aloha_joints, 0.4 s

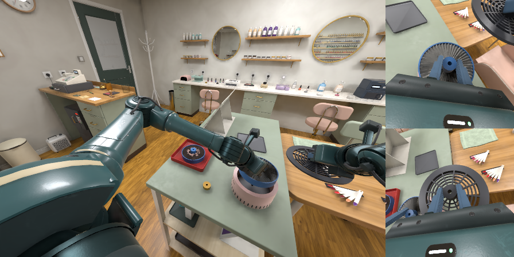R joints 56 18 -42 102 -153 86 34, 602 -67 235, 74 22 -64, 27 -96 -1, 30. L joints 95 43 -107 117 -144 49 74, 536 82 162, 70 -34 -63, -43 -90 0, 31. Torso joints 377. Base. Head 39 30. Camera 99 57 530, 67 54 -51, 63 -78 0
[1.656, 0.748, -1.875, 2.041, -2.509, 0.853, 1.289, 0.28, 0.975, 0.321, -0.734, 1.779, -2.670, 1.493, 0.591, 0.28, 0.377, 0.000, 0.000, 0.000, 0.682, 0.532]

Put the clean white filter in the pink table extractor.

[1.627, 0.746, -1.875, 2.034, -2.544, 0.850, 1.301, 0.00, 0.975, 0.321, -0.734, 1.780, -2.670, 1.493, 0.592, 0.00, 0.377, 0.000, 0.000, 0.000, 0.679, 0.531]
